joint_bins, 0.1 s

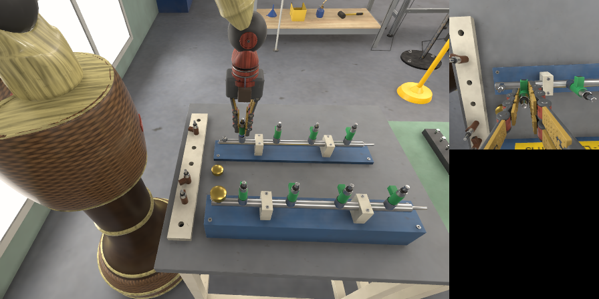R joints 18 16 44 96 0 24 93, 489 -148 118, -1 0 -100, 93 -36 -1, 17. Torso joints 418. Base. Camera 286 -631 631, 19 62 -76, 95 -32 -2

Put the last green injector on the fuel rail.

128 129 129 127 128 127 128 0 128 128 128 128
